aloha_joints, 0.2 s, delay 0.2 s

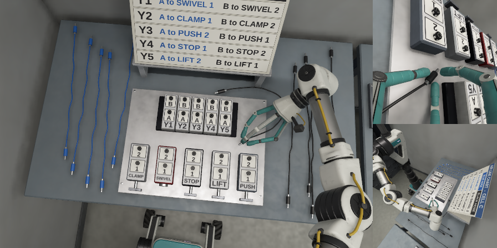R joints 66 29 -67 50 115 -106 -52, 546 -167 24, -55 58 -60, 42 82 40, 20, tips 0 -16 199, 14 8 200, -14 9 200. Torso joints 374. Base. Camera 304 -14 1083, 24 4 -97, 16 -99 -1
[1.159, 0.509, -1.169, 0.866, 2.007, -1.857, -0.904, 0.12, 0.000, -0.016, 0.199, 0.014, 0.008, 0.200, -0.014, 0.009, 0.200, 0.374, 0.000, 0.000, 0.000]

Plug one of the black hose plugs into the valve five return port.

[1.156, 0.497, -1.169, 0.838, 1.998, -1.858, -0.922, 0.00, 0.000, -0.012, 0.198, 0.008, 0.005, 0.198, -0.008, 0.005, 0.198, 0.374, 0.000, 0.000, 0.000]
